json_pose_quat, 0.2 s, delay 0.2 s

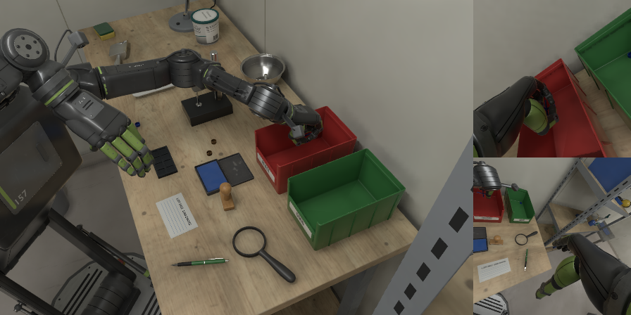R 360 31 1256, 0 0 -100, 100 0 0, 96, tips 15 -12 123, 21 106 124, 4 106 125, -13 107 122, -28 104 102. L 627 418 1003, 6 9 -99, -62 -77 -11, 0, tips 18 -38 106, 20 -52 108, 6 -45 63, -10 -42 56, -22 -42 51. Camera 757 -324 1754, -28 61 -74, 93 37 -5
{"right": {"position": [0.360, 0.031, 1.256], "rotation": [0.000, -0.708, -0.707, 0.001], "gripper": 0.096, "thumb": [0.015, -0.012, 0.123], "index": [0.021, 0.106, 0.124], "middle": [0.004, 0.106, 0.125], "ring": [-0.013, 0.107, 0.122], "little": [-0.028, 0.104, 0.102]}, "left": {"position": [0.627, 0.418, 1.003], "rotation": [0.051, -0.942, 0.332, -0.016], "gripper": 0.000, "thumb": [0.018, -0.038, 0.106], "index": [0.020, -0.052, 0.108], "middle": [0.006, -0.045, 0.063], "ring": [-0.010, -0.042, 0.056], "little": [-0.022, -0.042, 0.051]}}

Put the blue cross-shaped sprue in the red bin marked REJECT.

{"left": {"position": [0.632, 0.412, 0.925], "rotation": [0.052, -0.942, 0.332, -0.017], "thumb": [0.018, -0.042, 0.103], "index": [0.020, -0.048, 0.105], "ring": [-0.011, -0.042, 0.057], "little": [-0.021, -0.042, 0.051]}}
